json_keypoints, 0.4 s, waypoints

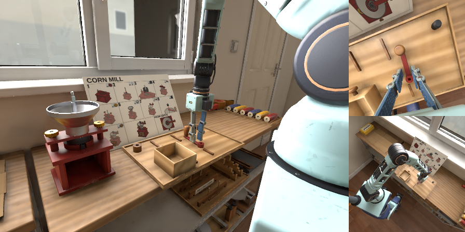R 369 -316 43, 0 0 -100, -39 -92 0, 27. Base. Camera 101 312 358, 49 -81 -32, -84 -53 5
{"arm": {"points": [369.2, -316.2, 163.3, 378.3, -294.2, 43.3, 359.7, -337.8, 43.3]}, "base": [0.0, 0.0, 0.000]}

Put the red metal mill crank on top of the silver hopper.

{"arm": {"points": [369.1, -315.6, 150.3, 379.0, -292.4, 30.3, 359.2, -338.7, 30.3]}, "base": [-0.1, -0.2, 0.000]}
